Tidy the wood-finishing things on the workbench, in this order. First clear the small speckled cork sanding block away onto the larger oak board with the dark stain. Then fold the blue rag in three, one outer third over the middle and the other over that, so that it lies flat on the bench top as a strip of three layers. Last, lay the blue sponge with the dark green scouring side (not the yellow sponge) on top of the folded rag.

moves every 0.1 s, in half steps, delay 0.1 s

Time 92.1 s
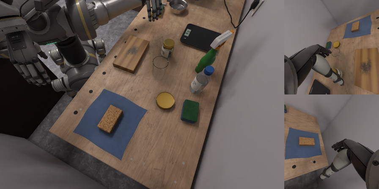C565 R426592316500600500533500405080t513490603i518589604m503590605r489590602l476588586e350572305 L507595391500600500467500595080t513510603i518411604m503410605r489410602l476412586e503616456

hold
L496506488
L489512468498498500500
L482522443498496502500i500501500m500501500r500501500
L475532419498496502500
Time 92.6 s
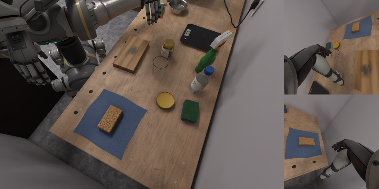C565 R426592316500600500533500405080t513490603i518589604m503590605r489590602l476588586e350572305 L505597386500600499466501594080t513510603i518411604m503411605r489410602l476412586e503616455

L469538405496494504500t500497501i500502501r500501500l500501500
L467540403496494504500t500499500i500500501l500501500
L467540403496494502500t500499500m500501500r500501500l500501501
L465542403496494502500t500499500i500501500m500502500r500502500l500502501
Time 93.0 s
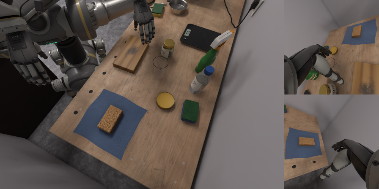C565 R426592316500600500533500405080t513490603i518589604m503590605r489590602l476588586e350572305 L498605366497600498463501593080t513509604i518412605m503411605r489411602l477413586e508613447

L465542403496494504500r500501500
L465542405496494504500m500502500r500501500l500501501
L463542405496490500500m500501500l500501501
L461542407500482498500i500498499m500501500r500501500
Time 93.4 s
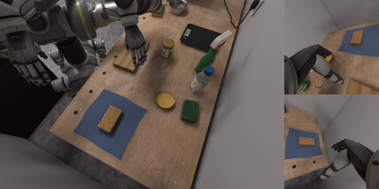C565 R426592316500600500533500405080t513490603i518589604m503590605r489590602l476588586e350572305 L491614345495600495458503591080t513508604i517417606m503413605r490413602l477414587e515611432

L461542407504472498500i500497499l500499500
L463542407506466498500i500497499l500499500
L461540409506464496500e493480364
L459540411506462496500t500499500e480466373
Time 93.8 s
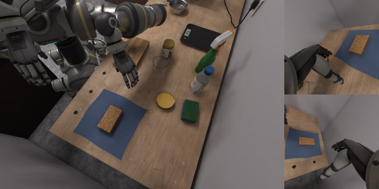C565 R426592316500600500533500405080t513490603i518589604m503590605r489590602l476588586e350572305 L482623325498600498440501580079t513508604i517417606m503414605r490414602l477415587e518609405

L459540413506462496500e468454381
L457542413506464496500e456450385
L459542415506464496500e446448392
L461540421506466496500e437448400
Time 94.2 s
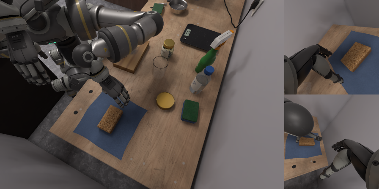C565 R426592316500600500533500405080t513490603i518589604m503590605r489590602l476588586e350572305 L473632306501600503420499560078t513507604i517417606m503414605r490414602l477415587e512600378

L470530441504472496500e445464424
L481518463502484498500e464484453
L491510482502492500500
L498504494
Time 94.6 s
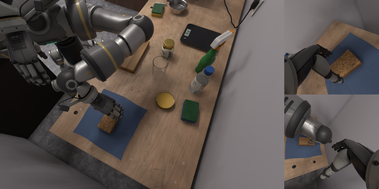C565 R426592316500600500533500405080t513490603i518589604m503590605r489590602l476588586e350572305 L468638294503600506411500545079t513507604i517417606m503414605r490414602l477415587e501592361

hold
L500500500
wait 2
L498518494500498500500i500499499m500501500r500501500l500501500
L498536490t500499501
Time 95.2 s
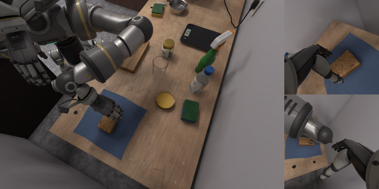C565 R426592316500600500533500405080t513490603i518589604m503590605r489590602l476588586e350572305 L468638294503600507410500544079t513507604i517416606m503414605r490414602l477415587e500592360

L500544492
L500542496l500501501
L500536498
L500530500
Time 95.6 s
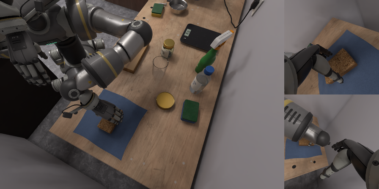C565 R426592316500600500533500405080t513490603i518589604m503590605r489590602l476588586e350572305 L467647292503600507410500543076t513506605i517419607m503415605r490414602l477416587e499595358

L500518500l500499500
hold
hold
Lt500499500i500496499m500502500r500502500l500502501
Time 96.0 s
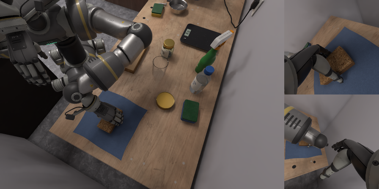C565 R426592316500600500533500405080t513490603i518589604m503590605r489590602l476588586e350572305 L467651292503600506410500543076t513506605i517419607m503415605r490414602l477416588e499597357

Lt500496500i500499499m500505500r500505500l500505502
Lt500493500i500503499m500509500r500508500l500507503
Lt500490499i500508499m500510500r500510500l500507502
L500500500t500490499i500509499m500511500r500511500l499505501
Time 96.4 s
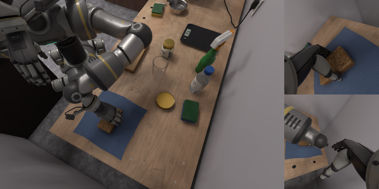C565 R426592316500600500533500405080t513490603i518589604m503590605r489590602l476588586e350572305 L467651292503600507410500543066t513500605i517420606m503422605r490421602l477424591e499597357

Lt500497500i500509500m500505500r500505500l499504500
Lt499501500i500504500m500499500r500501500l499498499
Lt499486500i500504500m500501500r500501500l500496499
Lt500472498i500508500m500505500r500503500
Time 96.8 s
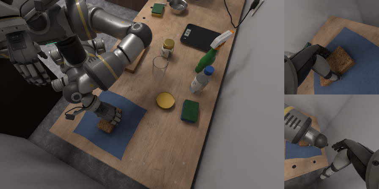C565 R426592316500600500533500405080t513490603i518589604m503590605r489590602l476588586e350572305 L467651292503600507410500543060t513500604i517427605m503426605r490427602l477428593e499597357

Lt502464494i500514499m500509499r500504500l500498499
L500498500i500516499
L500482500i500517499m500510498r500505500l500501500
L500464502t501469495l500502500e500490504
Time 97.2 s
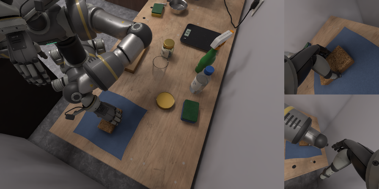C565 R426592316500600500533500405080t513490603i518589604m503590605r489590602l476588586e350572305 L467651292503600507410500543056t514495605i517426605m503426605r489426602l477426592e499597357

L502450512t500470495e504486512
L505446522t499472495i500516499
L507454522t499472496i500515499m501509499l500502500
L505468518t499473496e503476516
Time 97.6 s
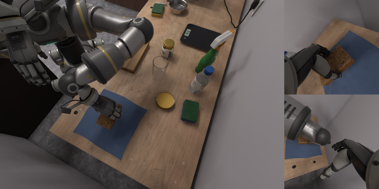C565 R426592316500600500533500405080t513490603i518589604m503590605r489590602l476588586e350572305 L468640295503600506410500543056t514495605i517426605m503426605r489427602l477427592e500594360

L502484510i500514499e500482510
Lt499474496m500508499
hold
hold
L502500510500516500500t498474497i500513500
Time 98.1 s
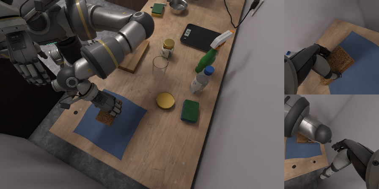C565 R426592316500600500533500405080t513490603i518589604m503590605r489590602l476588586e350572305 L468637297503600507410500543056t514495605i517426605m503426605r489427602l477428591e501590363

L505500522500532500500
L509498528500536500500
L507498526500536500500
L507500524500538500500t499471496i500514499r501504500l500502501
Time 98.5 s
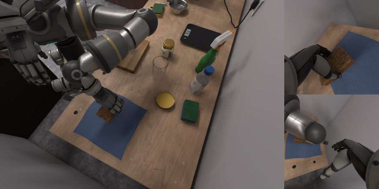C565 R426592317500600500533500405080t513490603i518589604m503590605r489590602l476588586e350572305 L470637301504600506419500559056t513496605i517426605m503427605r489427602l477428591e505591369

L507500524498538500500t499470495m501508499
L507498526498538500500t500469495i500515499m501509499r501505500
L507498526500538500500l500501500e524522551
L507498524500536500500
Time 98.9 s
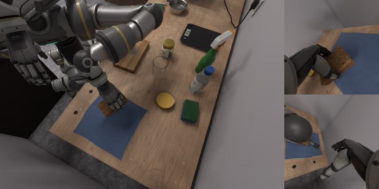C565 R426592316500600500533500405080t513490603i518589604m503590605r489590602l476588586e350572305 L471637306506600504440501580056t513496605i517427605m504427605r490427602l477428592e511593380

L507500524500536502500
L507498524500536502500
L507498524500538500500
L507500524500538500500t500470495i500514499m500508499r500504500l500502500
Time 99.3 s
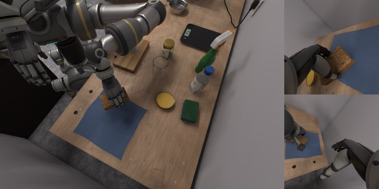C565 R426592316500600500533500405080t513490603i518589604m503590605r489590602l476588586e350572305 L472636311506600502464500593056t513496605i517427605m504427605r490427602l477427592e515597392

L507500524500536500500
L507498524500536500500
L507498524500538502500
L507500524500538502500t500472496l500503501
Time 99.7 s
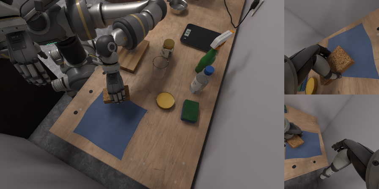C565 R426592316500600500533500405080t513490603i518589604m503590605r489590602l476588586e350572305 L474636316507600500491500600056t513495605i517426605m503427605r490427602l477428591e517601403

L507500524498538500500
L505500524498536500500
R502502498t500502501i500498501m500498500r500498500l500499501 L505498524500536500500t499472496i500513499l500501500
R516510485500496500500t500503501m500499500 L507498522500538500500
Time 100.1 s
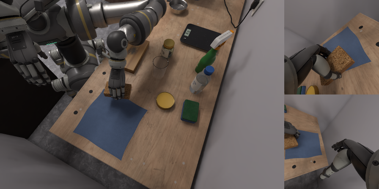C565 R426592316500600500533500405080t513490603i518589604m503590605r489590602l476588586e350572305 L475636322506600497520501598056t514496605i517427605m503427605r490427602l477428592e518605412

R531522469500490500500t500509502i500495501m500497500r500494500l500496502 L507500522500538500500
R550534452500484500500t500501500i500498500r500498500l500499501 L507500524500536500500
R562544440500480500500t500503500i500496500m500494500r500496500l500497502 L507500528500536500500
R568548436498478500500t500503500i500495500m500492500r500495500l500496502 L509498542500536500500t499473496l500502501
